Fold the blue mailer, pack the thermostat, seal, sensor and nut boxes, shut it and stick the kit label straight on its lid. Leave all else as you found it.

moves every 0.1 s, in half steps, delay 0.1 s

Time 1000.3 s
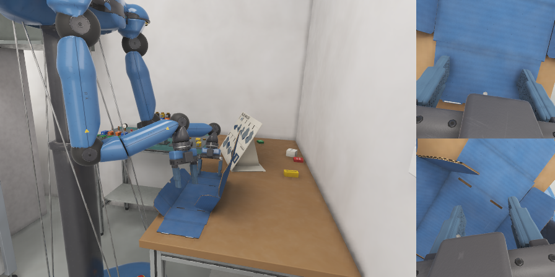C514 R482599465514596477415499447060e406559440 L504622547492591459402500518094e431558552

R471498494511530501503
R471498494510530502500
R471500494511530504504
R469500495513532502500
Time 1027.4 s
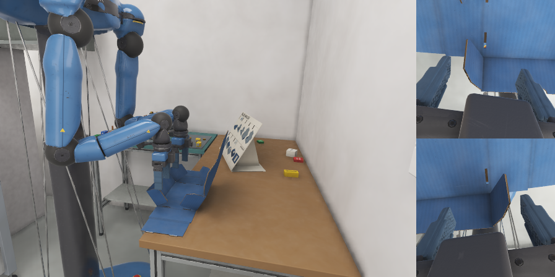C514 R459600470500600500490500401090e389558435 L470600523499600500468500405090e399558554

R524500498 L526500499 B487500500
R524498498 L524500498 B487500500
R527500498 L526498496 B486500500
R530500498 L530498498 B485500500
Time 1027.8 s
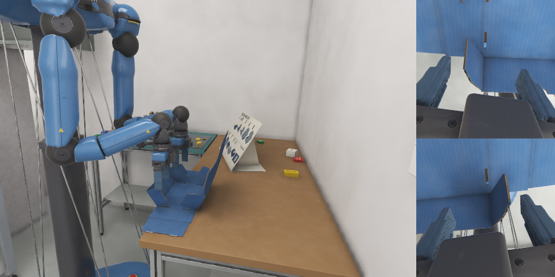C514 R459600470500600500490500401090e388559438 L470600523499600500468499405090e398559552

R530498498 L530500498 B485500500
R530498498 L530500498 B485500500
R530500498 L531500497 B484500500
R531500497 L531498497 B483500500
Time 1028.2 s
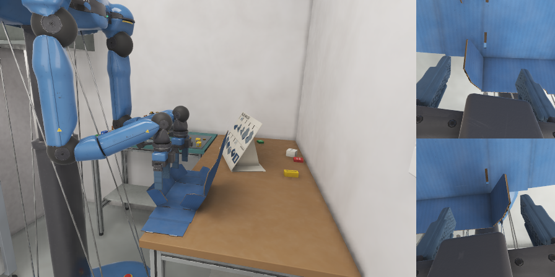C514 R459600470500600500490500401090e387559441 L470600523499600500468500405090e397559550

R531500497 L533498498 B483500500
R531498499 L531500499 B483500500
R531498499 L531498497 B483500500
R531500497 L531498497 B484500500
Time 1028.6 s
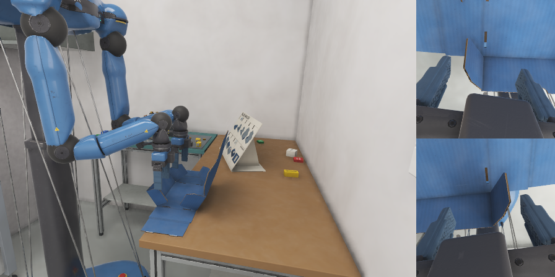C514 R459600470500600500490500401090e386559444 L470600524499600500468500405090e396559549

R531500497 L531500497 B484500500
R531500497 L533500498 B484500500
R531500497 L530500498 B484500500
R530498498 L527498498 B485500500
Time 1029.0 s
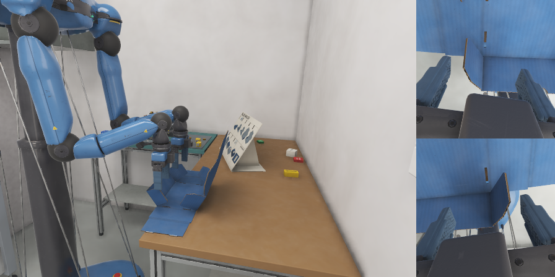C514 R459600470500600500490500401090e384559446 L470600523499600500468500405090e395559547

R527498498 L527498498 B486500500
R524500498 L527500498 B486500500
R526500499 L527500498 B487500500
R524500498 L523500499 B488500500
